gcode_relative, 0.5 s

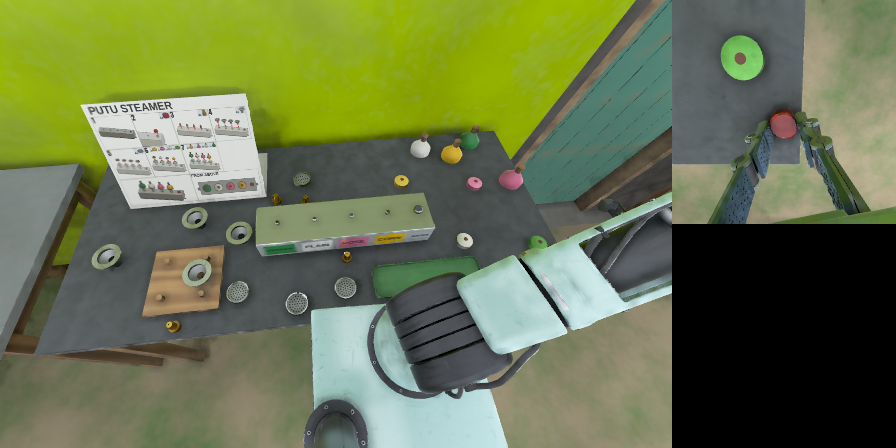R 211 -525 831, 0 0 -100, 29 -96 0, 32. Base. Head -4 60. Camera -14 130 1530, 50 -4 -87, -8 -100 0

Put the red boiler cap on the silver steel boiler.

G91 G1 X5.6 Y10.1 Z44.1 A0.0 B0.0 C8.7 S22.2
